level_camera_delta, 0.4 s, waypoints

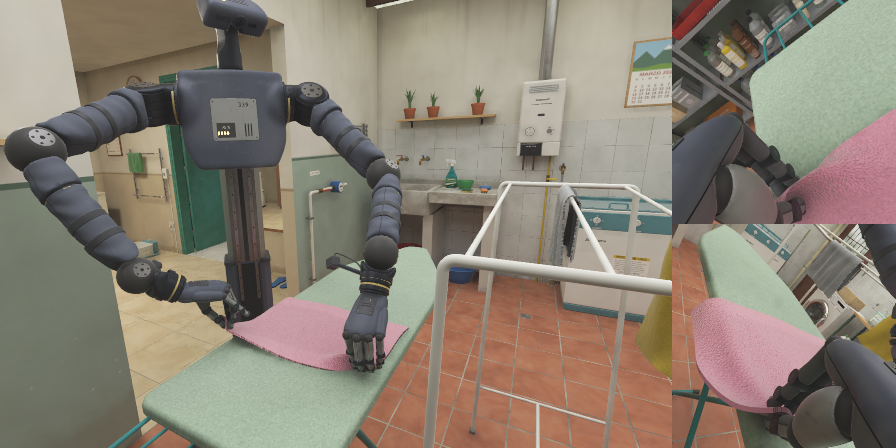R -264 397 744, 31 94 15, 85 -34 40, 0, tips 15 34 126, 21 49 125, 4 48 126, -13 46 122, -28 90 109. L 31 420 596, 0 100 0, 39 0 92, 5, tips 15 -26 124, 21 -46 124, 4 -47 125, -12 -47 122, -28 -49 109. Camera 1323, -1 23 97, 100 3 0

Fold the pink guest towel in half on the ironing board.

R500500500t501515495i499492497m501497498l500500501 L500486500500500500495t500492498i500503499m500502499r500501500l500500500
